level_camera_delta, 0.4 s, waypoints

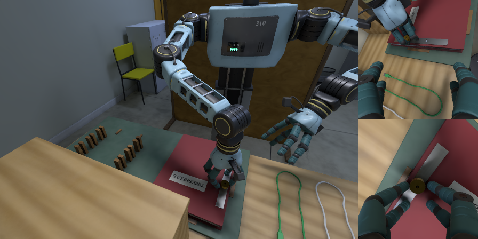R 114 464 334, 0 100 0, -98 0 -18, 29, tips 18 -22 131, 19 23 131, -19 22 131, -19 -22 131. L 283 380 380, -64 73 -21, 12 37 92, 112, tips 18 66 131, 19 -66 131, -19 -67 131, -19 66 131. Base. Camera 519, -3 57 82, 100 5 0

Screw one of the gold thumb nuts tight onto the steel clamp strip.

R486499488500377500499t500501500i500500500m500500500r500500500 L500500500500500500500t500500500i500500500m500500500r500500500 B500500500
